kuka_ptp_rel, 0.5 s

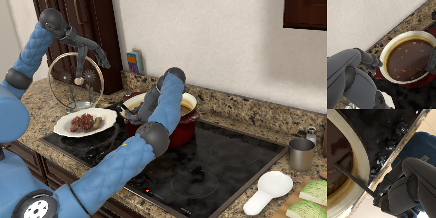R joints 121 16 -96 50 154 -99 155, 587 -16 171, -8 95 -29, -65 -27 -71, 0, tips 17 37 123, 24 52 125, 6 51 123, -13 46 120. L joints 133 18 -60 76 78 -116 54, 535 108 340, 0 0 -100, -100 0 0, 96, tips 17 13 122, 29 -106 123, 6 -107 125, -18 -107 121. Torso joints 228. Camera -149 -948 709, 63 66 -41, 69 -72 -11

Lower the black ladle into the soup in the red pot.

R: PTP_REL {A1 -0.64, A2 0.09, A3 0.02, A4 0.19, A5 -0.15, A6 0.25, A7 -0.17}
L: PTP_REL {A1 -0.01, A2 -0.02, A3 -0.01, A4 -0.05, A5 -0.02, A6 0.02, A7 -0.03}
